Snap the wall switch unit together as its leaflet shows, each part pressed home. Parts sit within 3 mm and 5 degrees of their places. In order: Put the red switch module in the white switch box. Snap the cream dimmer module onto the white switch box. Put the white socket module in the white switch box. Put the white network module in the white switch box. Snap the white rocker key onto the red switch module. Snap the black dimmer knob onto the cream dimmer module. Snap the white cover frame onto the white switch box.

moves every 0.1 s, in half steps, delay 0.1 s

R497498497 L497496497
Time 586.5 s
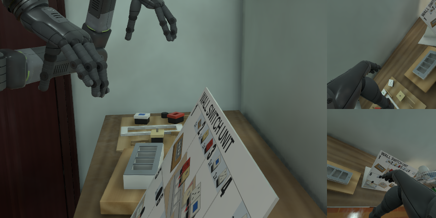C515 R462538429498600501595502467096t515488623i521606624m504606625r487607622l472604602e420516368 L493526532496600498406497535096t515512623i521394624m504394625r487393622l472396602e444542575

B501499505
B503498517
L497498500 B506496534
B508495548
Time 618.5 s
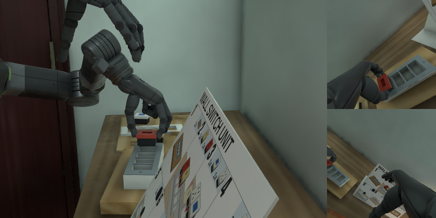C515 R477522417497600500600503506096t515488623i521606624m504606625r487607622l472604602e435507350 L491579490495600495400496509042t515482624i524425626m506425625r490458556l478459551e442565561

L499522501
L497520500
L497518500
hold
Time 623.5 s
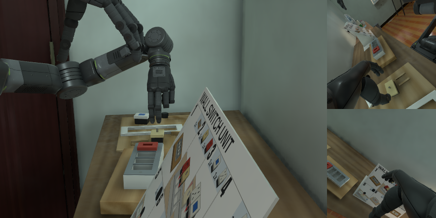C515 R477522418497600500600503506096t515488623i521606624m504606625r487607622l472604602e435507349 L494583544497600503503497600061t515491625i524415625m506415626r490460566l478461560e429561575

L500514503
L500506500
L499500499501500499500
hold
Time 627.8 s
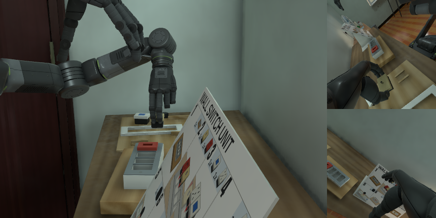C515 R477522418497600500600503506096t515488623i521606624m504606625r487607622l472604602e435507349 L495584544497600504505497600042t515483624i524426626m506426625r490459557l478458551e431561574

L495472466500476500500
L493476454500468500500
L490482445500462500500
L490486442499460501500
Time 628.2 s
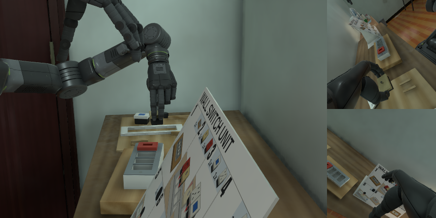C515 R477522418497600500600503506096t515488623i521606624m504606625r487607622l472604602e435507349 L495579536496600503486496599042t515483624i524426626m506426625r490458556l478458551e429561575

L493490442499458501500
L494490444500460500500
L493490442500460500500e492498506
L493488442499460499500
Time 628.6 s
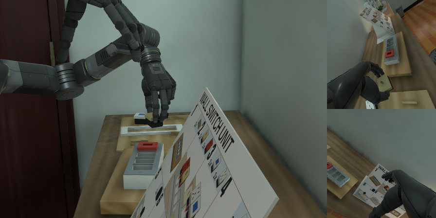C515 R477522417497600500600503506096t515488623i521606624m504606625r487607622l472604602e435507349 L494577524494600502458496591042t515483624i524426626m506426625r490458556l478458551e426563577

L492488444499460499500
L493490442499460501500
L493488442499458501500
L491488441500458500500
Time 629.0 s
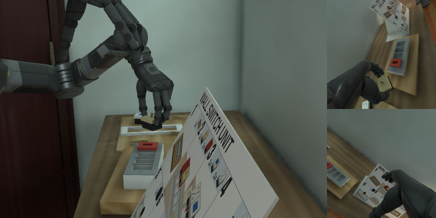C515 R477522417497600500600503506096t515488623i521606624m504606625r487607622l472604602e435507349 L493575512494600500434496575042t515483624i524426626m506426625r490458556l478458551e427562577

L490488442500460500500
L492488444499460501500
L490490445499460501500
L492490444499460499500
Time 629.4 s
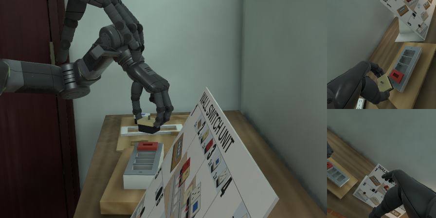C515 R477522417497600500600503506096t515488623i521606624m504606625r487607622l472604602e435507349 L492574499494600497415496552042t515483624i524426626m506426625r490458556l478458551e433562572

L492490444499460499500
L490490442500460500500
L492496447500462500500
L493504451500466500500
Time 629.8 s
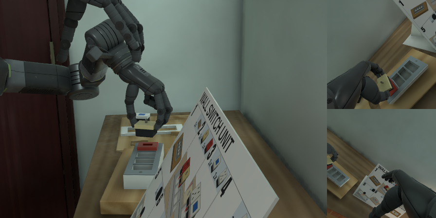C515 R477522417497600500600503506096t515488623i521606624m504606625r487607622l472604602e435507349 L491572487495600495403497526042t515483624i524426626m506426625r490458556l478458551e441561563

L495514463499474501500
L496520478500482500500
L497520489500490500500
L497514497
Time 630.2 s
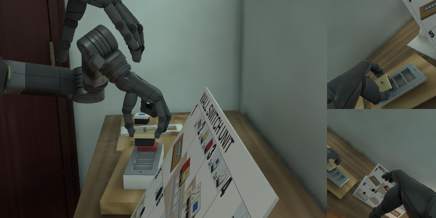C515 R477522417497600500600503506096t515488623i521606624m504606625r487607622l472604602e435507349 L491576481496600494400496508042t515483624i524426626m506426625r490458556l478458551e447561554

L497508500
hold
hold
hold
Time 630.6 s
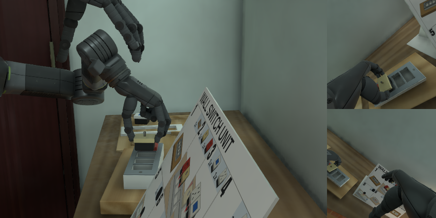C515 R477522417497600500600503506096t515488623i521606624m504606625r487607622l472604602e435507349 L491577480496600494400496508042t515483624i524426626m506426625r490458556l478458551e447563554

hold
hold
hold
L499498501
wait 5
L499506501
L499514501503500500500
L499520501
L497520500
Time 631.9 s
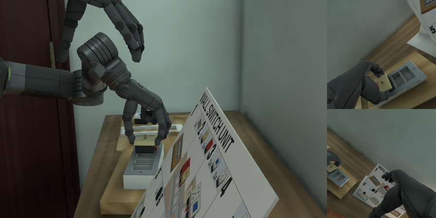C515 R477522417497600500600503506096t515488623i521606624m504606625r487607622l472604602e435507349 L491580481496600495400496508042t515483624i524426626m506426625r490458556l478458551e446564554

L497524500
L499522499
L496514499
hold
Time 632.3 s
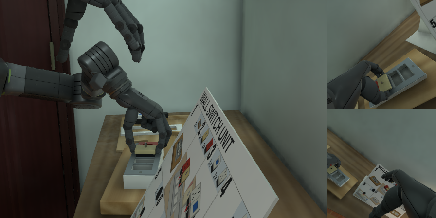C515 R477522417497600500600503506096t515488623i521606624m504606625r487607622l472604602e435507349 L491585480496600495400496508042t515483624i524426626m506426625r490458556l478458551e445566555

L497500500
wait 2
L497498500t501492499i499504499m500504499
L497496500t500501500i500501500m500501500
L497492500i500499500m500499500
L497486500t500502500i500498500m500499500
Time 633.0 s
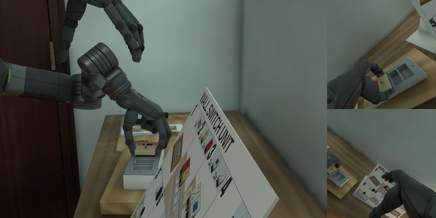C515 R477522417497600500600503506096t515488623i521606624m504606625r487607622l472604602e435507349 L491585480496600495400496508043t515483624i524425626m506425625r490458556l478458551e445567555

L496478502t500502500i500498500m500498500e504484501
L492474500t500502500i500497500m500497500
L478482504t500507500i500492500m500492500r500500503l500500502
L465494503t500505500r500501504l500501503
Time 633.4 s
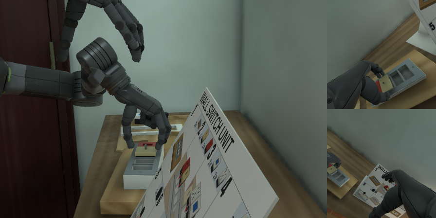C515 R477522417497600500600503506096t515488623i521606624m504606625r487607622l472604602e435506349 L490581480496600496400496508048t515486625i524423626m506423626r490458556l478458551e446564555

L472508504r500503505l501502506
L487516502r500501506
L496518502l500500503
L497516500r500499503l500500502
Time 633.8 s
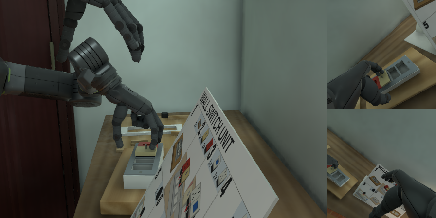C515 R477522417497600500600503506096t515488623i521606624m504606625r487607622l472604602e435506349 L485582481496600495400496508060t515491625i524416626m506416625r490460562l479460556e445565556

Lr500500502l500500502
hold
Lm500499501
L499514501500500506500i500499500l500501501
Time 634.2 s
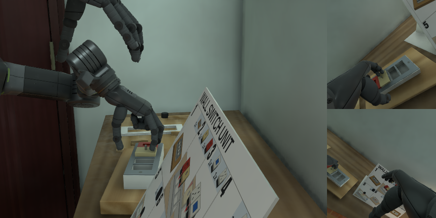C515 R477522417497600500600503506096t515488623i521606624m504606625r487607622l472604602e435507349 L486583481498600495400498508060t515491624i524416626m506416625r490460565l479460559e444566556

Lm500498501
L503502508500504506500
L512482522502510504500
L528472544502518504500m500497501
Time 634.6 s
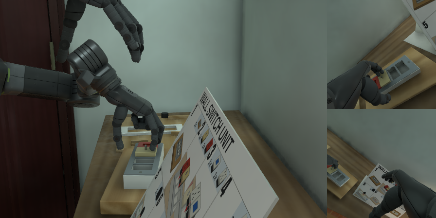C515 R477523417497600500600503506096t515488623i521606624m504606625r487607622l472604602e435507349 L486582482497600495401497510060t515491624i524416626m506416625r490460566l478461560e444566557

L540474563500528503500m500499500
L545484576500534500500m500501500
L545494578499536499500
L546500577500536497500
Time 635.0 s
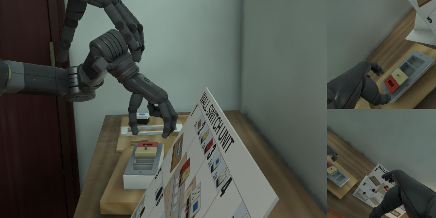C515 R477522417497600500600503506096t515488623i521606624m504606625r487607622l472604602e435506349 L494579495494600497405496530061t515491624i524415626m506415626r490460566l478461560e438563566

L546504577501536499500
L543502574501536499500
L542502576501536499500
L542500576500536497500
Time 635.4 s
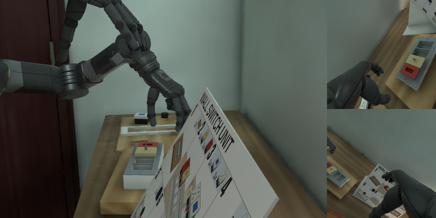C515 R477522417497600500600503506096t515488623i521606624m504606625r487607622l472604602e435506349 L503579511494600498416496554061t515491624i524415626m506415626r490460566l478461560e431562573

L545500576500536497500
L548498576501536499500
L549502574501536499500
L544506567501534499500
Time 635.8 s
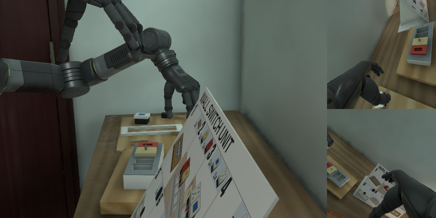C515 R477522418497600500600503506096t515488623i521606624m504606625r487607622l472604602e435506349 L513580528495600500432497574061t515491624i524415626m506415626r490460566l478461560e432561573

L540512560501530499500
L529516545501524499500
L517520529501514499500
L506518517501508499500
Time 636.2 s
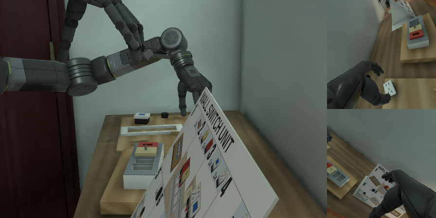C515 R477522417497600500600503506096t515488623i521606624m504606625r487607622l472604602e435506349 L520583539495600500448497585061t515491624i524415626m506415626r490460566l478461560e439558567

L502514507
L499506501
hold
L499498499
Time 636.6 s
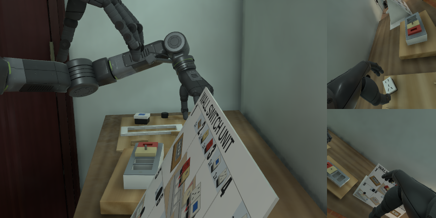C515 R477522417497600500600503506096t515488623i521606624m504606625r487607622l472604602e435506349 L521586541496600501450497587061t515491624i524415626m506415626r490460566l478461560e440558566

hold
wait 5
L497518497
L497536497
L496542499
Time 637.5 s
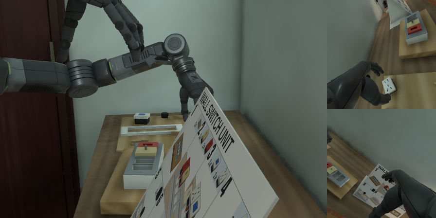C515 R477522417497600500600503506096t515488623i521606624m504606625r487607622l472604602e435506349 L521589541496600501450497587061t515491624i524415626m506415626r490460566l478461560e439559566

L497530500
L497520500
L497512500e499500501
hold
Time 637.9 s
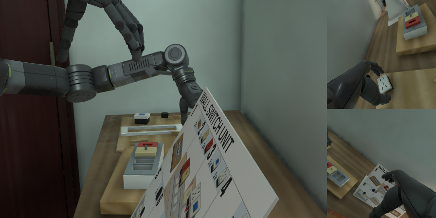C515 R477522417497600500600503506096t515488623i521606624m504606625r487607622l472604602e435506349 L521595541496600501450497587061t515491624i524415626m506415626r490460566l478461560e438562566

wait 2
Lt500497500i500502500m500503500
Lt500492500i500508500m500509500
Lt500488500i500511500m500512500
Lt500489500i500511500m500506500
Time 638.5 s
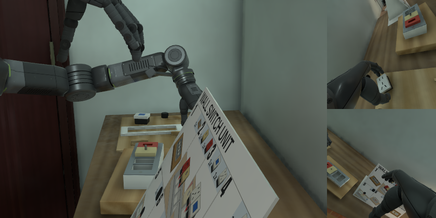C515 R477522417497600500600503506096t515488623i521606624m504606625r487607622l472604602e435506349 L521596541495600501450497587055t515488625i524418626m506419626r490460566l478461560e438562566

Lt500501500i500506500m500502500
Lt500498500i500502500m500503499
Lt501492498i499503499m500506498r500500498l500499498
Lt501484498i499505499m500507498r500500497l501500497
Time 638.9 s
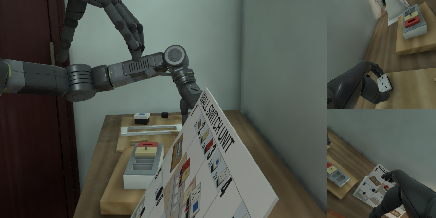C515 R477522417497600500600503506096t515488623i521606624m504606625r487607622l472604602e435506349 L521596541496600501450497587045t515485625i524425626m506425626r490460566l478461560e438562566

L499496499t501484497l501499497
L499482499t501484497i499508498m500508498r500500497l501499497
L500462497r500500497
L499440499m500509498l500500498
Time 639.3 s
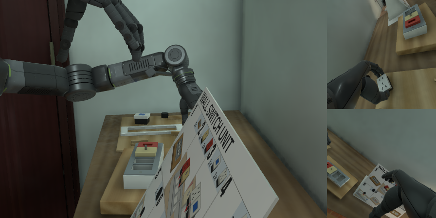C515 R477522417497600500600503506096t515488623i521606624m504606625r487607622l472604602e435506349 L521595541495600501450497587042t515483624i524425626m506425625r490460562l479460556e438562566

L497430500r500500497l500500498
L497448500
L499478499i500507499r500499497l500499498
hold
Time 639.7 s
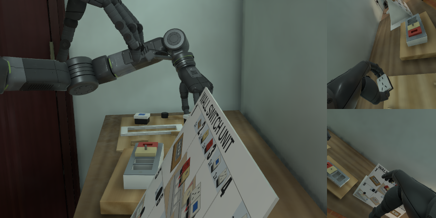C515 R477522417497600500600503506096t515488623i521606624m504606625r487607622l472604602e435506349 L521583541496600501450497587042t515483624i524426625m507426625r490460559l479460554e440556566

hold
Li499507499m499508498r500499499l500499498
L494490489500496500500
L483478471500490500500
